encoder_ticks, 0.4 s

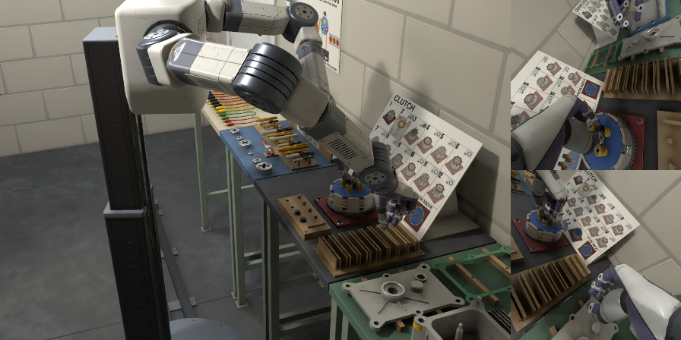R joints 103 51 -145 90 -38 13 129, 567 -297 1021, 0 0 -100, 72 70 0, 10, tips 15 34 124, 23 59 125, 6 59 126, -10 40 66, -21 39 59. L joints 81 20 -118 99 32 -49 82, 517 -6 980, 1 3 -100, -88 47 1, 2, tips 16 -35 124, 18 -59 125, 6 -44 66, -9 -40 58, -21 -40 52. Torso joints 899. Base. Camera 291 -1412 1746, -2 89 -46, 100 1 -2
3224,2628,401,3073,1610,2197,3521,10,15,34,124,23,59,125,6,59,126,-10,40,66,-21,39,59,2966,2276,700,3177,2408,1492,2985,2,16,-35,124,18,-59,125,6,-44,66,-9,-40,58,-21,-40,52,899,0,0,2048

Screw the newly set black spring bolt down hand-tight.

3224,2628,401,3073,1610,2198,3521,10,16,35,124,23,59,125,6,59,126,-10,40,66,-21,39,59,2967,2276,701,3175,2413,1490,2985,8,16,-30,124,18,-63,125,6,-44,67,-10,-40,58,-21,-39,53,899,0,0,2048
